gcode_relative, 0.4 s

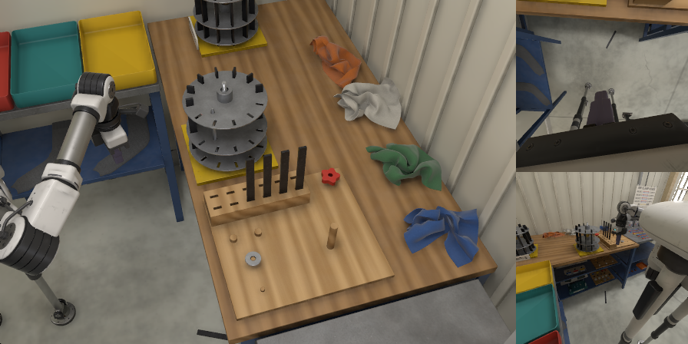R 550 84 997, 0 0 -100, 47 -88 0, 0. Base. Camera 833 -814 1987, 4 64 -77, 100 -7 0

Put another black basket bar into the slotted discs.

G91 G1 X0.0 Y0.0 Z-34.5 A0.0 B0.0 C0.0 S0.5
